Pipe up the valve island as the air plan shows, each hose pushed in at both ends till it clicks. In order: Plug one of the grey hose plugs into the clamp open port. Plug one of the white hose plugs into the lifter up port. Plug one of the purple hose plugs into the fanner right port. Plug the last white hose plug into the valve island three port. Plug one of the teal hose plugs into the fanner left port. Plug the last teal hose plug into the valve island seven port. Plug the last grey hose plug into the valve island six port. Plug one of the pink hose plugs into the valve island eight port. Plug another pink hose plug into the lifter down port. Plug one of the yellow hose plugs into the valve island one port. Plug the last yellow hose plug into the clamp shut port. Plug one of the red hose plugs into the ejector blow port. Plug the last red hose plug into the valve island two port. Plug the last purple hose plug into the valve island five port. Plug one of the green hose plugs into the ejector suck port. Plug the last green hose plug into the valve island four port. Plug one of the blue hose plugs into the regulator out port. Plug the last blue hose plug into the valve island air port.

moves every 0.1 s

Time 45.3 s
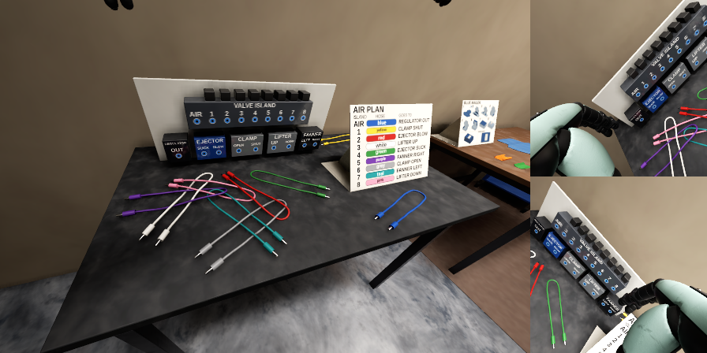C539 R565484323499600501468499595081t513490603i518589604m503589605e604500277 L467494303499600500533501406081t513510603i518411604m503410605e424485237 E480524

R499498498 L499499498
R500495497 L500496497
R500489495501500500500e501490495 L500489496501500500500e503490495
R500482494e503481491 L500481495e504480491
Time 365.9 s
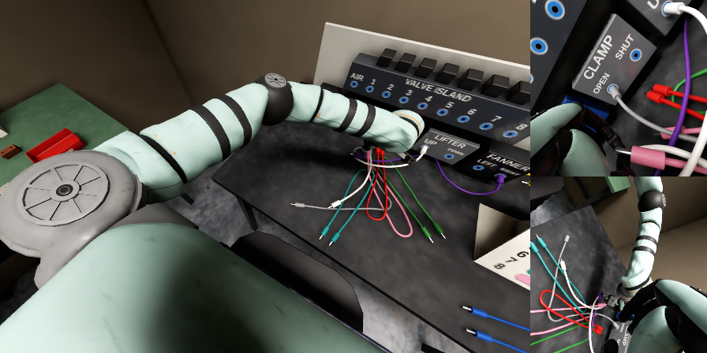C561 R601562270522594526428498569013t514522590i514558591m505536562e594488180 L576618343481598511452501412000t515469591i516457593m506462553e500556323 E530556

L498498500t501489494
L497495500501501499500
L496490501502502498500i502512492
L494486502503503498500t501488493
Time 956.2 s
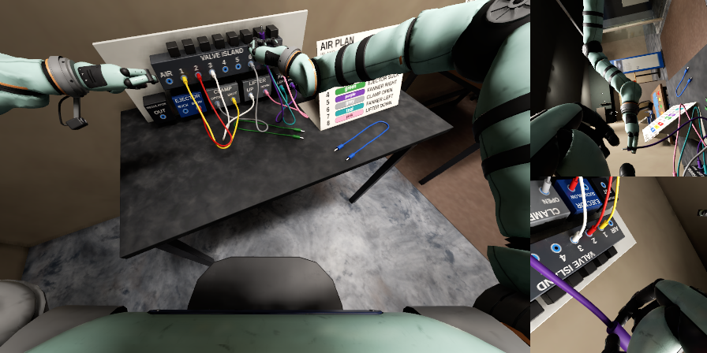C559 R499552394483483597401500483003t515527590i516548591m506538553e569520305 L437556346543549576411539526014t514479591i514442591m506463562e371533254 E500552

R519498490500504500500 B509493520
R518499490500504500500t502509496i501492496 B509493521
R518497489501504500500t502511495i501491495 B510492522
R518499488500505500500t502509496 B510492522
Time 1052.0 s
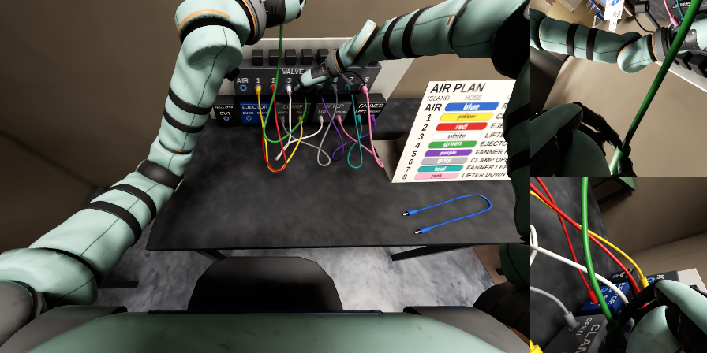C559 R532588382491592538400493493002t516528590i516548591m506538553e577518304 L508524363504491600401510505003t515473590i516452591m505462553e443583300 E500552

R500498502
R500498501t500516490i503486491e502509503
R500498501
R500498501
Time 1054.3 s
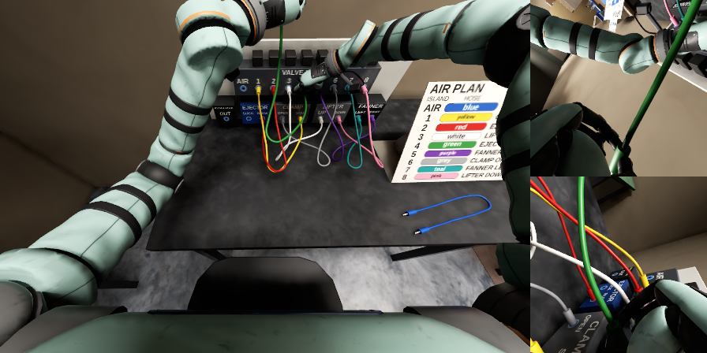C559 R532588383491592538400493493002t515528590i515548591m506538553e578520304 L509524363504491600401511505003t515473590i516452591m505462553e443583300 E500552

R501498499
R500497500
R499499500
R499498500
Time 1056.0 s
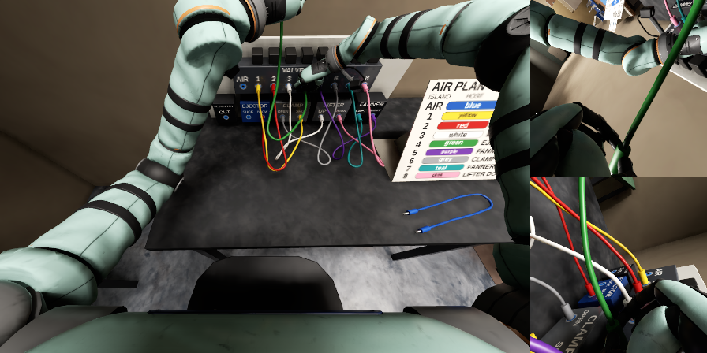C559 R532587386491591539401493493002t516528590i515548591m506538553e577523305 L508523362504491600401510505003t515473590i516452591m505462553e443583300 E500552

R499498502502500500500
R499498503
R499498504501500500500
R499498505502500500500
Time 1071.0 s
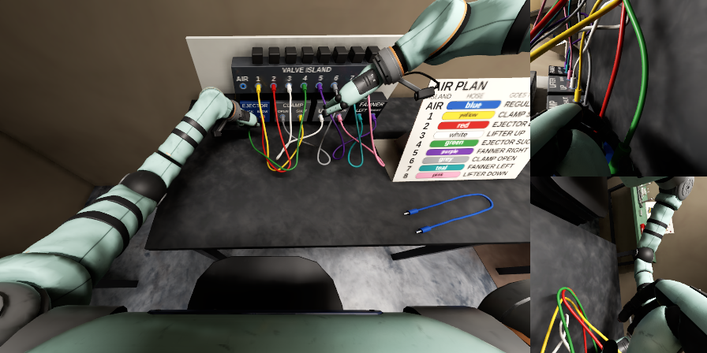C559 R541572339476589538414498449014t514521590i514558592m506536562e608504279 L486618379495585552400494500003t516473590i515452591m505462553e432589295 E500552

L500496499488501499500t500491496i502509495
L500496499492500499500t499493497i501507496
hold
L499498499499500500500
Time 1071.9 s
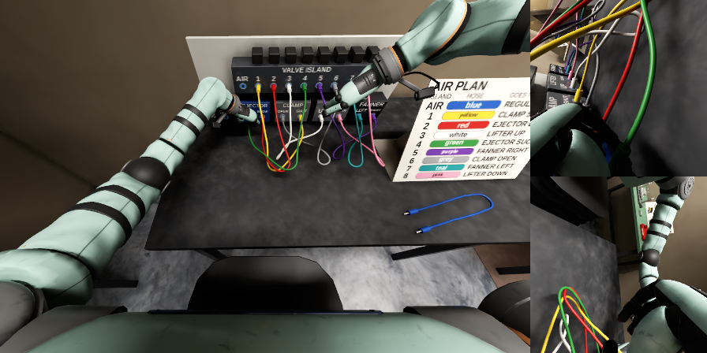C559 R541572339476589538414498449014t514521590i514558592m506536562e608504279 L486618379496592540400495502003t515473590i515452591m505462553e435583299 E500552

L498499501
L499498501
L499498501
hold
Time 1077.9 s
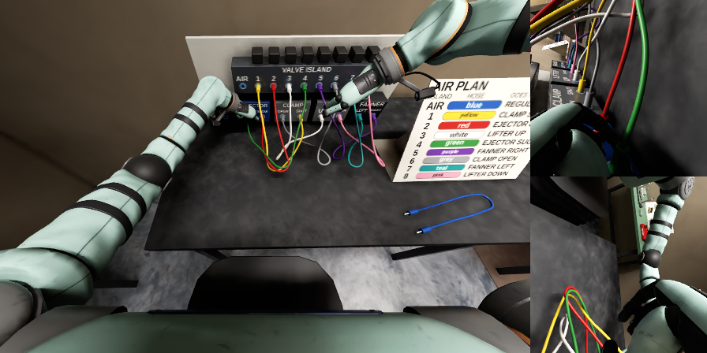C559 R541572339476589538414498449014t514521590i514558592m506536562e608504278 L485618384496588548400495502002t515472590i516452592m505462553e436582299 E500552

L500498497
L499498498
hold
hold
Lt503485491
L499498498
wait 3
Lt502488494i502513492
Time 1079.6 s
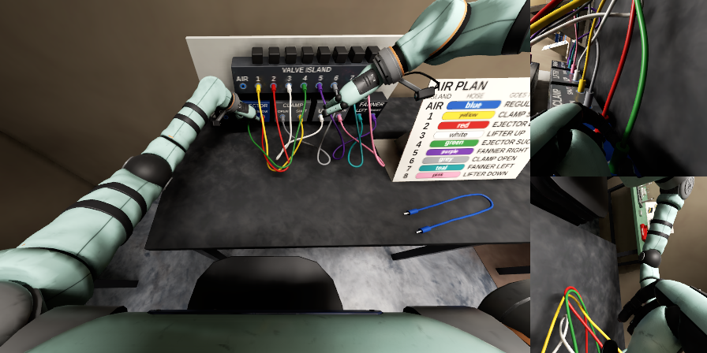C559 R541572339476589538414498449014t514521590i514558592m506536562e608504279 L485618385496588548400495502008t516476590i516447592m505462553e437582300 E500552

Lt499503500i499494500m500500505
Li499498500m500500505
Lm500500505
Lm500501504
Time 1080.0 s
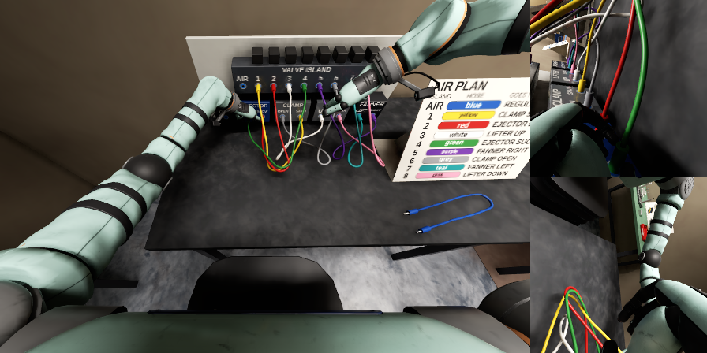C559 R541572339476589538414498449014t514521590i514558592m506536562e608504279 L485618385497588548400495502014t515479590i514442592m505463559e437582300 E500552

hold
hold
L500493493m500500501
L501487489
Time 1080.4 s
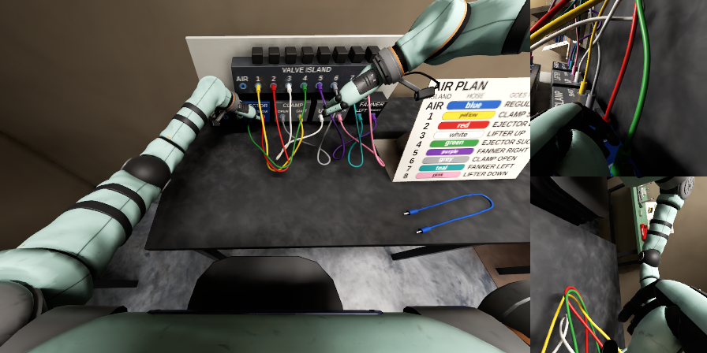C559 R541572339476589538414498449014t514521590i514558592m505536562e608504278 L485616383496588548400495502013t515479590i514442592m505464562e436582299 E500552

L501485489
L500487491
L500492495
L500496498
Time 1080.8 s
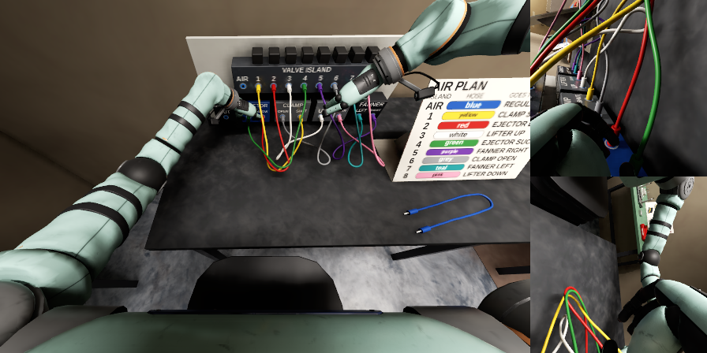C559 R541572339476589538414498449014t514521590i514558592m506536562e608504279 L485612381496588548400495502013t515479590i514442592m505463562e433583299 E500552

hold
hold
L496491493500498499500
L492483486500495497500
L490476481500492496500
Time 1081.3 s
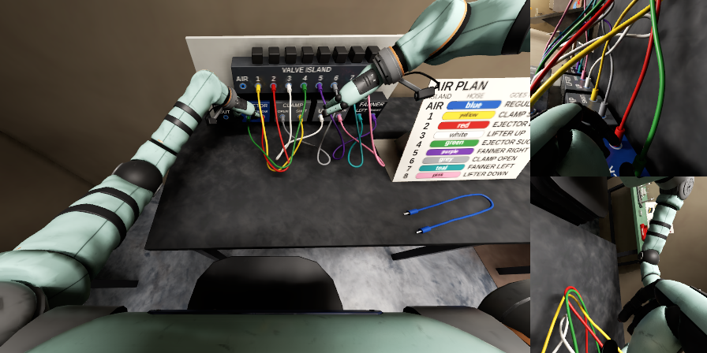C559 R541572339476589538414498449014t514521590i514558592m506536562e608504278 L484608378496588548400497498013t515479590i514442592m505463562e429585297 E500552

R498499499500499500500 L488471477500490496500
R495500502501496499500 L488470474499489495500
R490501507501492498500 L490473474499488495500
R486502511501488498500 L495482475499486496500
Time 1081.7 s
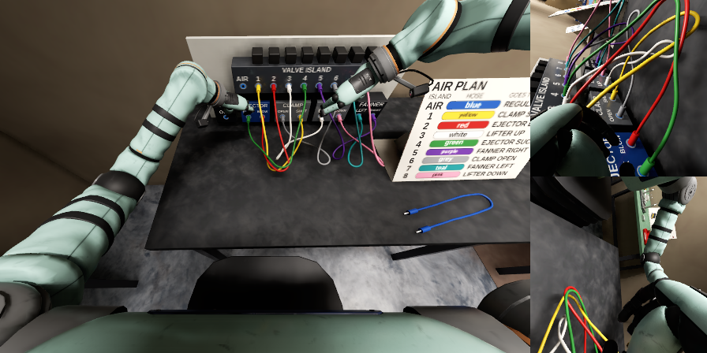C559 R539572341474589537417500444014t514521590i514558592m505536562e605505282 L479596368494588547402504481013t515479590i514442592m505463562e419588293 E500552

R483504514502486498500 L499491477499485497500
R482505515502485498500 L502495478500484498500
R482504515502484499500 L504496479500484500500e503509494
R482503515502484499500 L505497479499484500500e507509496
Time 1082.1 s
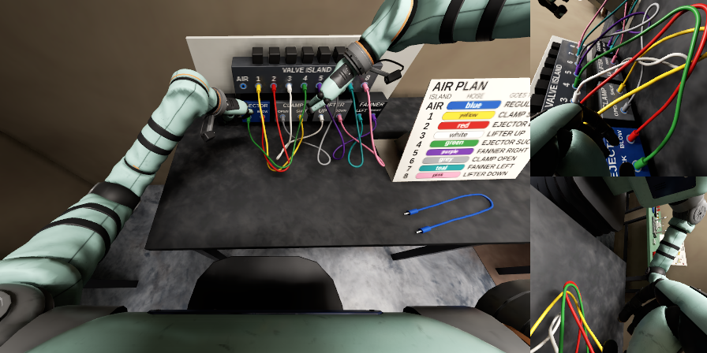C559 R531575348468589532433503426014t514521590i514558592m506536562e594509293 L480594358485588545410506458013t515479590i514442592m505463562e418591289 E500552

R482503515502484498500 L506497479499484500500
R481504516502484498500 L507498480500484500500
R481504515502485498500 L508498481500484500500
R483503513502487498500 L510498483500484500500
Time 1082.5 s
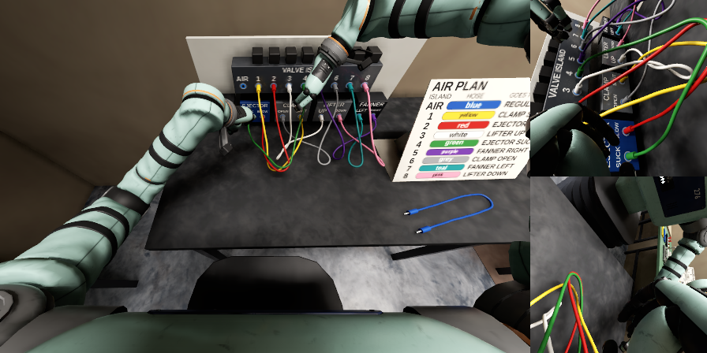C559 R522577355464590525454506412014t514521590i514558592m506536562e579515302 L483594349475589539423507436013t515479590i514442592m505463562e422595288 E500552

R487502511502488498500 L513498483500484500500
R490501509502491499500 L515498483499483500500
R492501505501494499500 L517498485499483501500
R496500501501497499500 L519498486500484501500e535504501
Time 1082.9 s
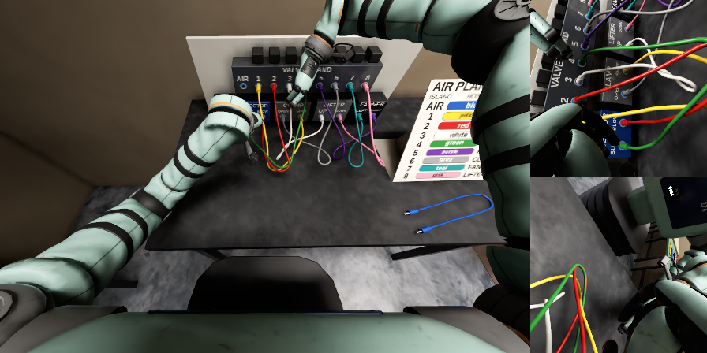C559 R517578359462590521468508406014t514521590i514558592m506536562e568521306 L489593342466589531442506419013t515479590i514442592m505463562e436598288 E500552

R499499500501499500500 L521498487500484500500e533500501
L521497489500486500500e534500498
L519497491500488500500
L515499494500490500500
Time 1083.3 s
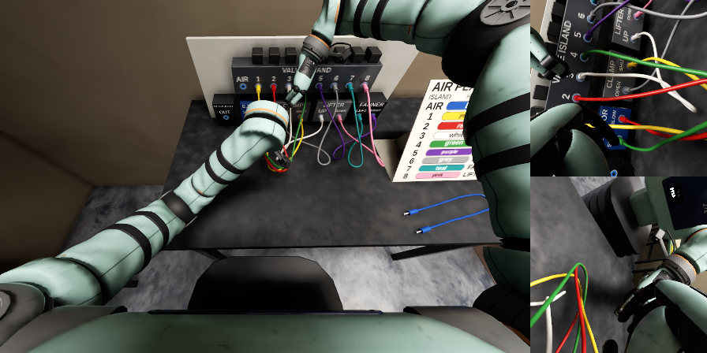C559 R517578360462590521468509406014t514521590i514558592m505536562e567522307 L498593338460589523461506408013t515479590i514442592m505463562e451600286 E500552

L511499496501493501500
L505499497501496501500
L501499498500499500500
hold
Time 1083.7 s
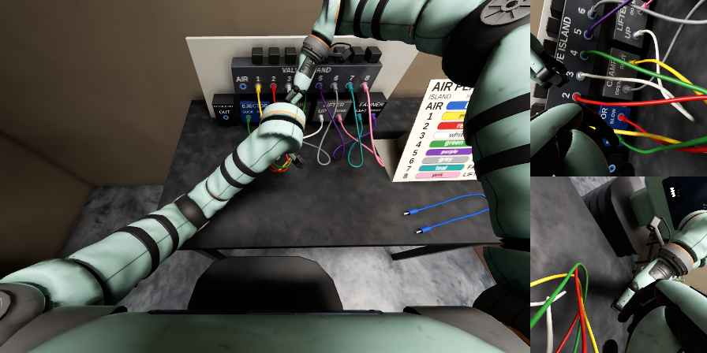C559 R517578360462590521468509406014t514521590i514558592m505536562e567522307 L501593337458589520468506406013t515479590i514442592m505463562e457600285 E500552

hold
B499499501
B497495503
B495490505
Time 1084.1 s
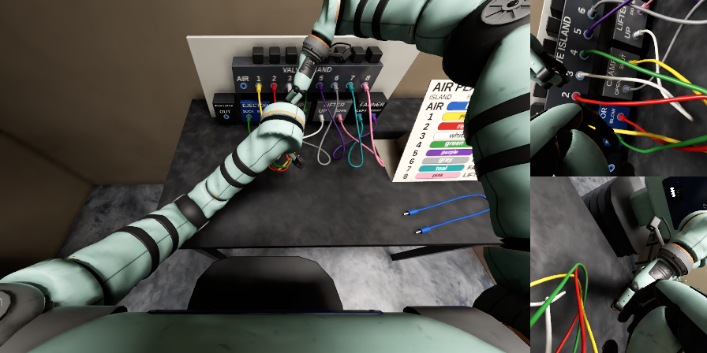C559 R517578360462590521468509406014t514521590i514558592m505536562e567522306 L501593337459589520467506406013t515479590i514442592m505463562e458600285 E500552

B492484508
B489479511
B487474513
R502498497 B485468516
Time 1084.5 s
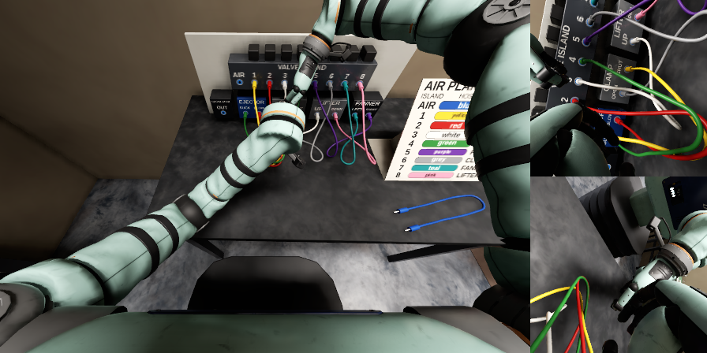C559 R517578360462590521468509406014t514521590i514558592m505536562e566521307 L501593337459589520467506406013t515479590i514442592m505463562e456600286 E500552

B482463518
B480460520
B478456523
B477451525
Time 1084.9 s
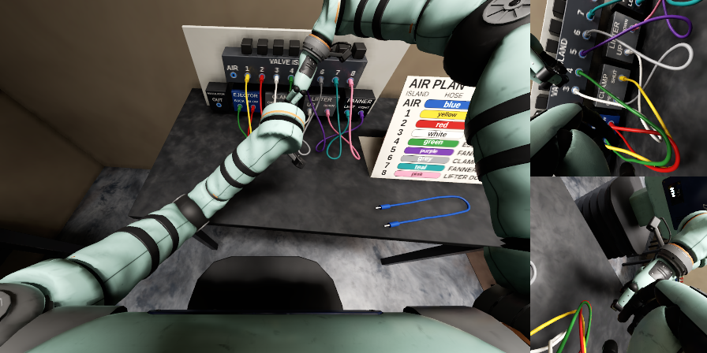C559 R517578360462590521468509406014t514521590i514558592m506536562e566521307 L501593337459589520467506406013t515479590i514442592m505463562e456600286 E500552

B475448526
B473445528
B472442530
B471440530
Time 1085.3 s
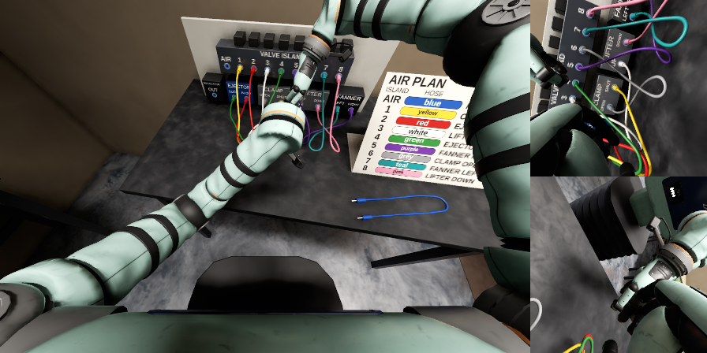C559 R517578360462590521468509406014t514521590i514558592m505536562e565521308 L501593337458589520467506406013t515479590i514442592m505463562e455600287 E500552

B470438531
B470437532
B470436532
B470436533
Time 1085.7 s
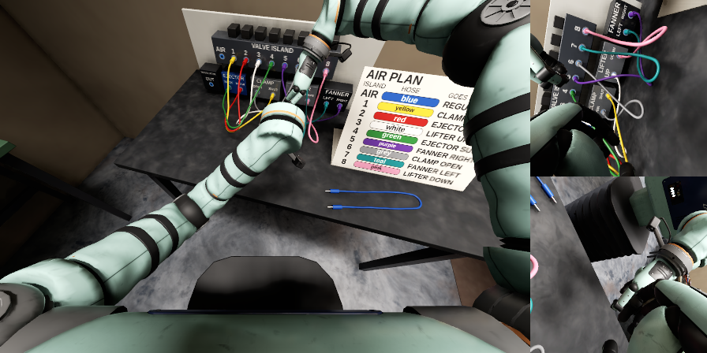C559 R517578360462590521468509406014t514521590i514558592m505536562e565522308 L501593337458589520467506406013t515479590i514442592m505463562e454600288 E500552

B469436533
B469436532
B470437531
B471439531
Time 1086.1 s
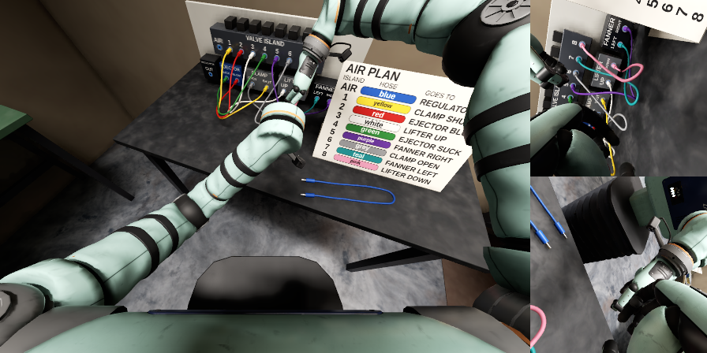C559 R517578360462590521468509406014t514521590i514558592m506536562e564522308 L501593337458589520467506406013t515479590i514442592m505463562e454600288 E500552

B472441530
B473444528
B475447527
B476450526
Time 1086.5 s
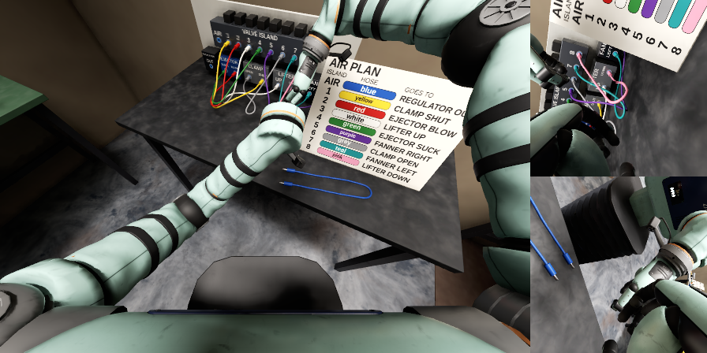C559 R517578360462590521468509406014t514521590i514558592m505536562e566522307 L501593337458589520467506406013t515479590i514442592m505463562e456600285 E500552

B477453524
B479457521
B482462519
B484467517
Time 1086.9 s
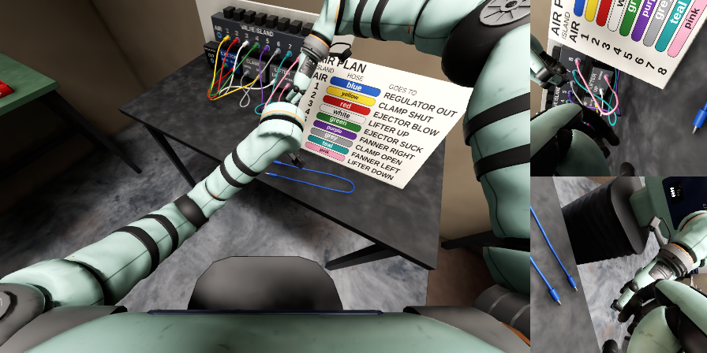C559 R517578360462590521468509406014t514521590i514558592m505536562e564522308 L500593337458589520467506406013t515479590i514442592m505463562e455600287 E500552

B486472515
B488477512
B491481509
B493487507
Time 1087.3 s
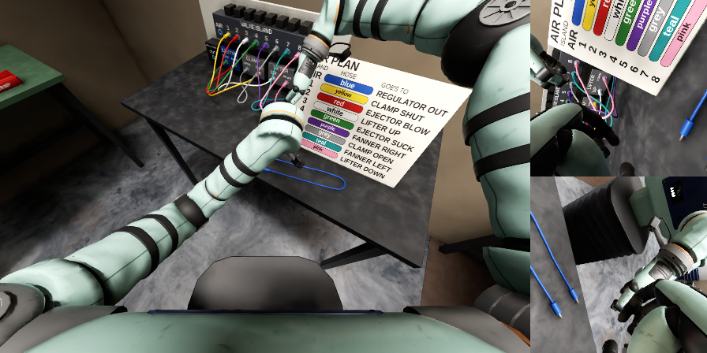C559 R517578360462590521468509406014t514521590i514558592m505536562e566522307 L500593337458589520467506406013t515479590i514442592m505463562e456600286 E500552

B496493504
hold
hold
hold
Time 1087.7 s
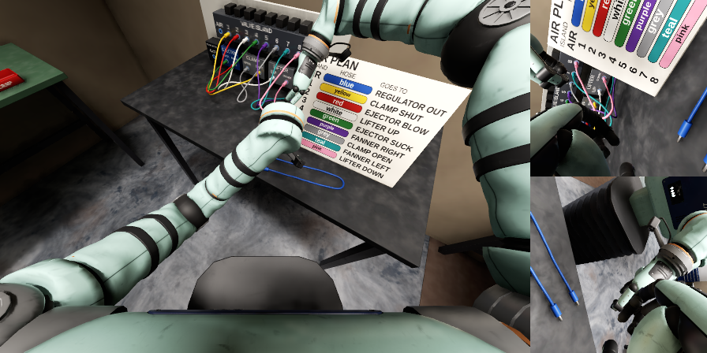C559 R517578360462590521468509406014t514521590i514558592m505536562e567522307 L501593337458589520467506406013t515479590i514442592m505463562e457600285 E500552

hold
hold
L501505497
L500514498500499500500
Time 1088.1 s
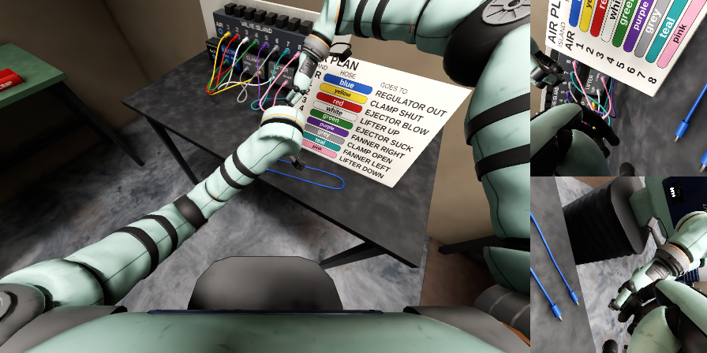C559 R517578360462590521468509406014t514521590i514558592m506536562e567521307 L501596337458589520468506406013t515479590i514442592m505463562e456600285 E500552

L499521498500498500500
L500526498500498500500
L501528498500498500500
L501526497e486501501
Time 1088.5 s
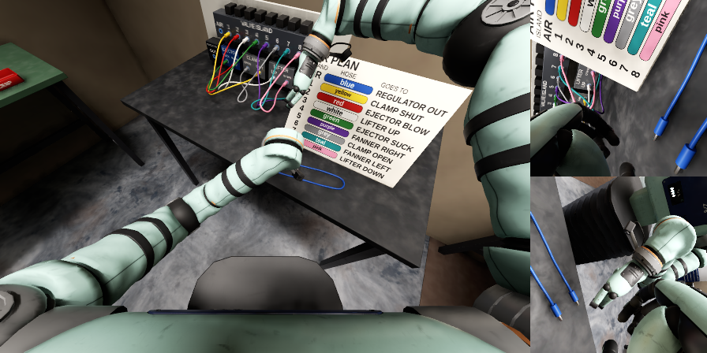C559 R517578360462590521468509406014t514521590i514558592m505536562e567522307 L501608336457588519471506405013t515479590i514442592m505463562e452603283 E500552

L501520497500499499500e489500502
L500513498e494500501
Le497499501
L499500499500500500500
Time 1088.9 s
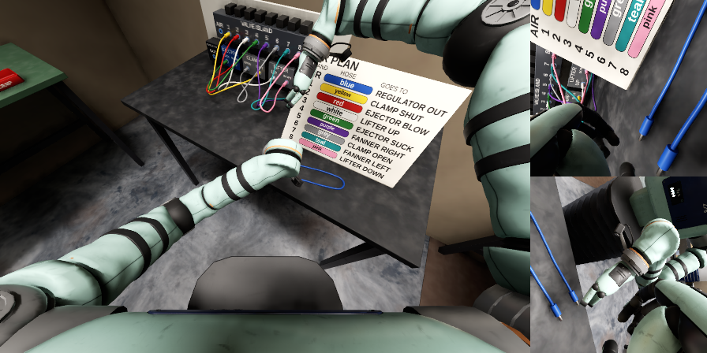C559 R517578360462590521468509406014t514521590i514558592m506536562e567522307 L502613336457589519472506404013t515479590i514442592m505463562e448603283 E500552

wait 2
L500498499
hold
L500498499
L501498499
hold
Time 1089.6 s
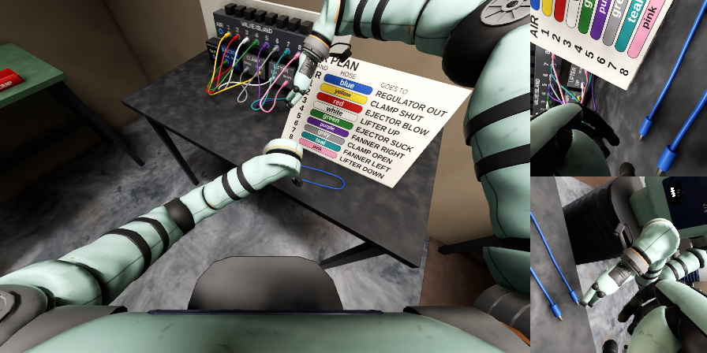C559 R517578360462590521468509406014t514521590i514558592m505536562e567522307 L502613336457588518472506404013t515479590i514442592m505463562e449603284 E500552

hold
hold
L499504499
L498510500
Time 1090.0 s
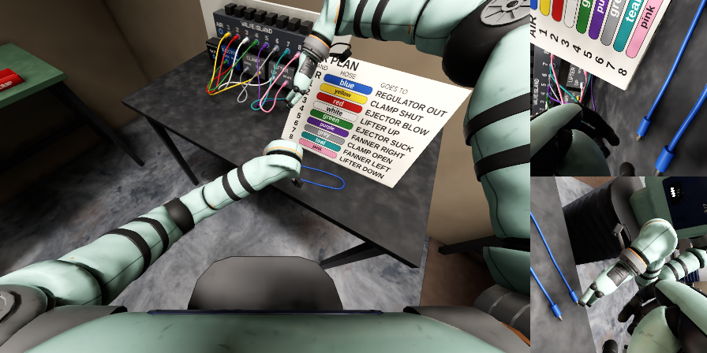C559 R517578360462590521468509406014t514521590i514558592m506536562e567522307 L502615336457588519472506404013t515479590i514442592m505463562e448603284 E500552

L498516500500501501500
L498520499
L498521499500501501500
L499520498e491498503
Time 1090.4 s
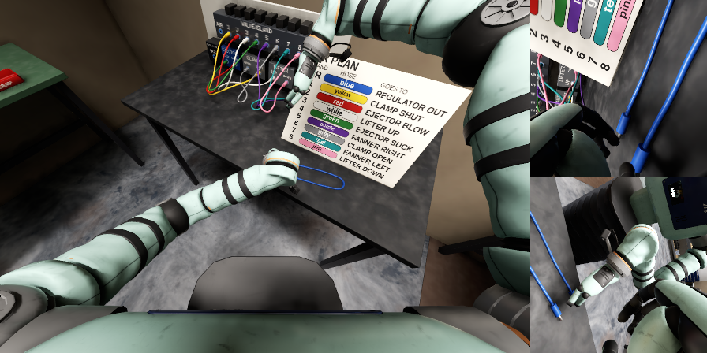C559 R517578360462590521468509406014t514521590i514558592m506536562e567522307 L501624336456588519470506405013t515479590i514442592m505463562e445603283 E500552

L500515498
L500509499
L500503499
hold
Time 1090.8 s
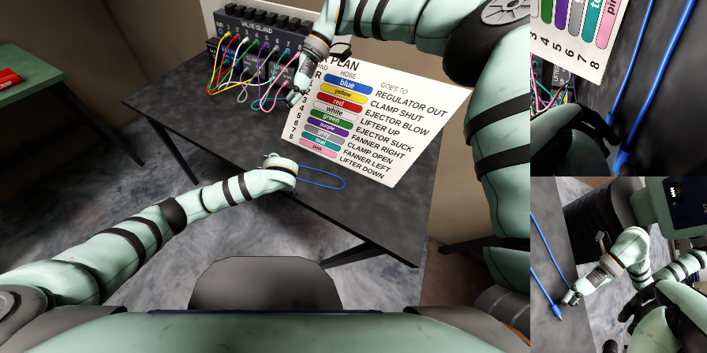C559 R517578360462590521468509406014t514521590i514558592m506536562e567522307 L501628336456588519470506405013t515479590i514442592m505463562e443603284 E500552

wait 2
L500499499
L500500499
L500500499
L499500499
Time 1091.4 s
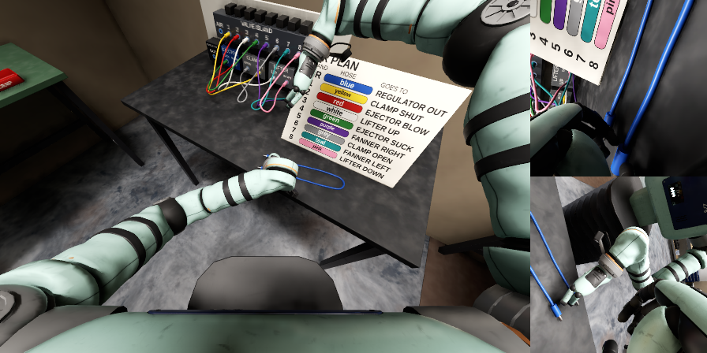C559 R517578360462590521468509406014t514521590i514558592m506536562e567522307 L501629336456588519470506405013t515479590i514442592m505463562e443603284 E500552

L499501499
hold
L500500499
L500500499
L499498499t500501501
hold
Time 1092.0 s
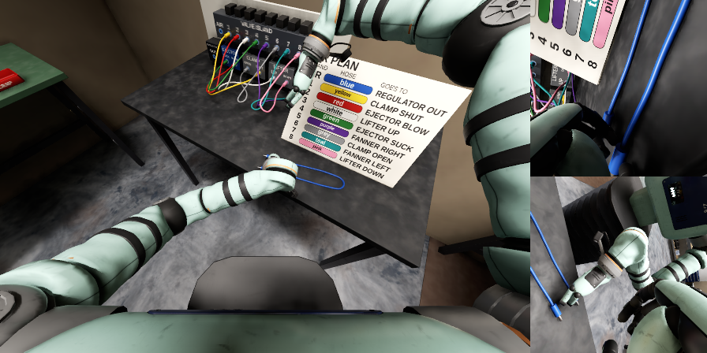C559 R517578360462590521468509406014t514521590i514558592m506536562e567522307 L501629336456588519470506405013t514479590i514442592m505463562e443603284 E500552

hold
L500499499
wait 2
Lt501497500i500503500
Lt501495500i501505500
hold
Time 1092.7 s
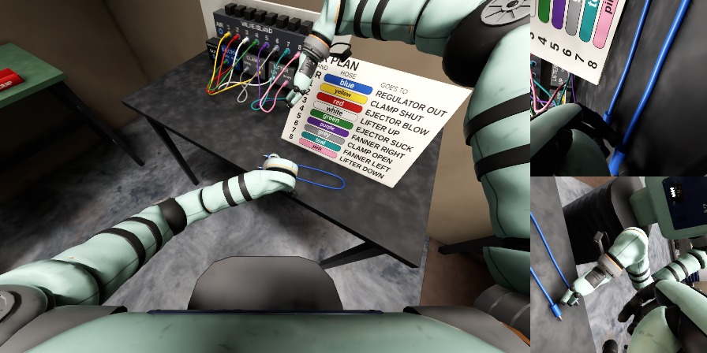C559 R517578360462590521468509406014t514521590i514558592m505536562e567522307 L501629336456588519470506405009t514476590i515445592m505463562e443603284 E500552

Li501505500
Li500505500
Lt500499500i500505500
Lt500498500i500505500
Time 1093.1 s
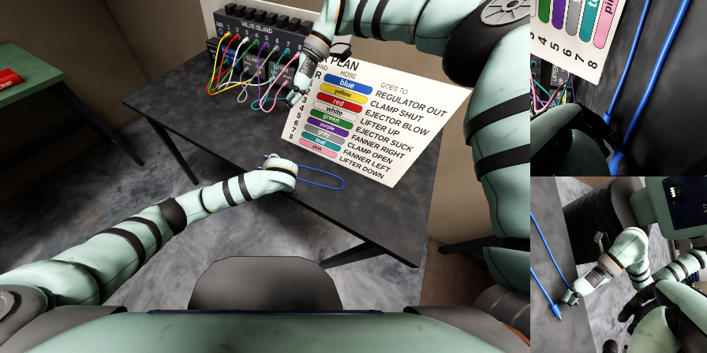C559 R517578360462590521468509406014t514521590i514558592m505536562e567522307 L501629336456588519470506405005t514474590i515450592m505463562e443603284 E500552

Lt500499499i500503498
Lt501492496i502508495m500500498
Lt502486493i503513491m500500497
Lt502490495i502509494
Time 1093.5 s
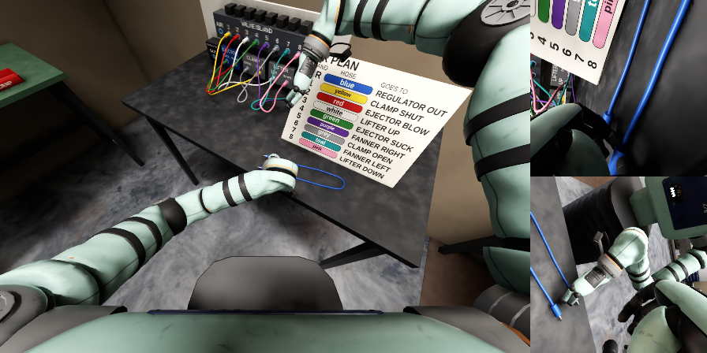C559 R517578360462590521468509406014t514521590i514558592m505536562e567522307 L501629336456588519470506405002t515473589i516452591m505463560e443603284 E500552

Lt501495498i501505497m500500497
Lt501496499
Lm500500497
hold
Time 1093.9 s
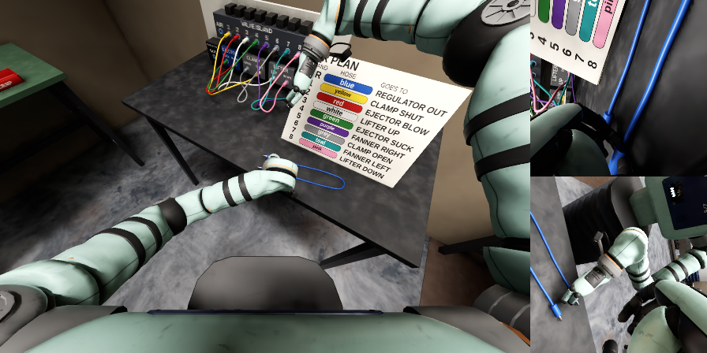C559 R517578360462590521468509406014t514521590i514558592m506536562e567522307 L501629336456588519470506405003t515473590i516451591m505463557e443603284 E500552

hold
Lt500495498m500500498
Lt501494498i501507498m500500498
hold
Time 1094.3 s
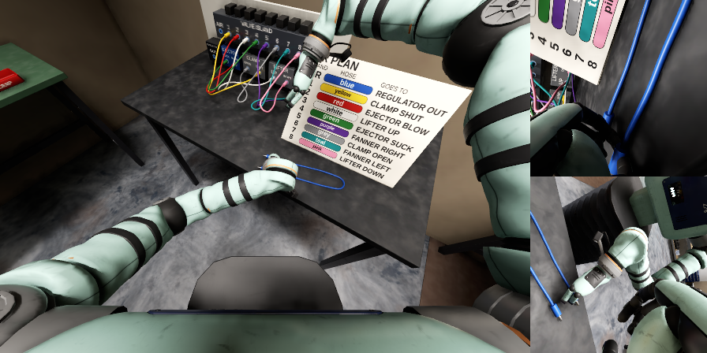C559 R517578360462590521468509406014t514521590i514558592m506536562e567522307 L501629336456588519470506405003t515473590i516452591m506463555e443603284 E500552

L499499499t501493497i501507497m500499498
hold
Lt501491496i501509495
Lt501489496i501510495
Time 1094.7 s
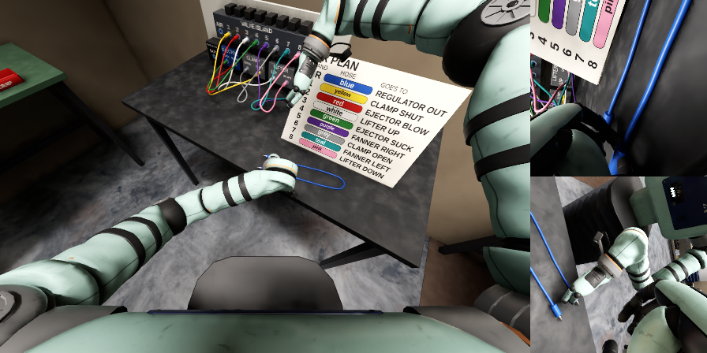C559 R517578360462590521468509406014t514521590i514558592m506536562e567522307 L501629336456588519470506405003t515473590i516452591m505462553e443603284 E500552

L499498499501500500500t501487494i502512493
L499494498502500503500t501491497i502508496m500500499
L499489496503499507500t501493497i502507496
L500482494504499510500i501507496
